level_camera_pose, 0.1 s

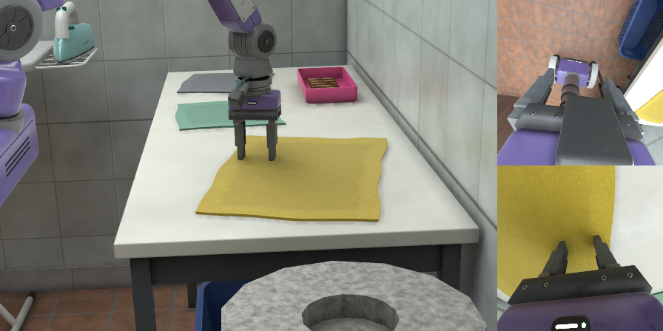R 0 472 1517, 1 100 0, -98 0 19, 50. L -555 253 1597, 0 100 0, 100 0 3, 94. Camera 1268, -1 31 95, 100 3 0
R500618629501600500402500519050 L361563649500600500600500503094

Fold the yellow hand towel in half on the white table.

R492619626500600500401500511050
